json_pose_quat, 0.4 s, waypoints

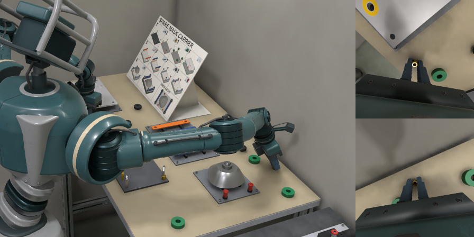R 658 -390 18, 36 -24 -90, -56 -83 0, 14. L 392 256 15, -1 0 -100, 29 -96 0, 14. Base. Camera -671 -1014 1002, 68 54 -50, 65 -76 6
{"right": {"position": [0.658, -0.390, 0.018], "rotation": [0.064, 0.932, -0.288, 0.212], "gripper": 0.014}, "left": {"position": [0.392, 0.256, 0.015], "rotation": [0.001, -0.989, -0.145, 0.002], "gripper": 0.014}, "base": [0.000, 0.000, 0.000]}

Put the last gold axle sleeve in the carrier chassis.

{"right": {"position": [0.658, -0.390, 0.025], "gripper": 0.000}, "left": {"position": [0.392, 0.254, 0.021], "rotation": [-0.001, -0.990, -0.144, -0.001], "gripper": 0.000}}
